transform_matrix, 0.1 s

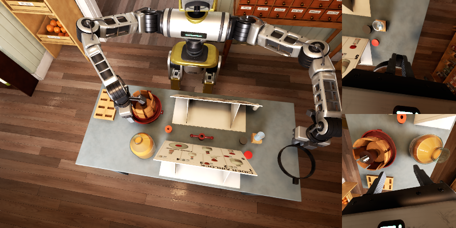R 473 -243 1084, 0 1 -100, 93 36 0, 76. L 496 505 1072, 0 0 -100, 9 100 0, 16. Base. Camera 783 62 1922, -36 -13 -92, -18 98 -7
right matrix: -0.358 0.934 -0.005 0.473 0.934 0.358 0.006 -0.243 0.007 -0.002 -1.000 1.084; gripper: 0.076
left matrix: -0.996 0.091 0.000 0.496 0.091 0.996 0.004 0.505 0.001 0.004 -1.000 1.072; gripper: 0.016
base: 0.000 0.000 0.000

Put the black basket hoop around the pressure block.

right matrix: -0.358 0.934 -0.004 0.473 0.934 0.358 0.006 -0.243 0.007 -0.002 -1.000 1.084
left matrix: -0.996 0.091 0.005 0.496 0.091 0.996 0.003 0.501 -0.004 0.004 -1.000 1.111; gripper: 0.000
